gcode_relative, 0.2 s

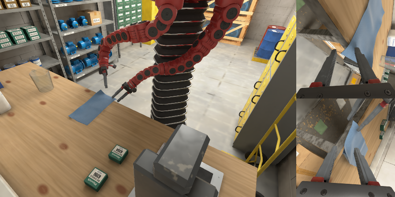R -35 -556 942, 79 0 -62, 62 0 79, 42. L 75 -493 893, 12 -78 -62, 10 -61 79, 44. Camera 976 -476 1583, -77 19 -62, 22 98 2

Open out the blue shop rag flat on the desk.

T1 G91 G1 X0.0 Y0.3 Z0.6 A-0.3 B0.0 C0.0 S56.7
T2 G91 G1 X0.0 Y-2.0 Z5.5 A-0.1 B-0.4 C0.1 S37.1
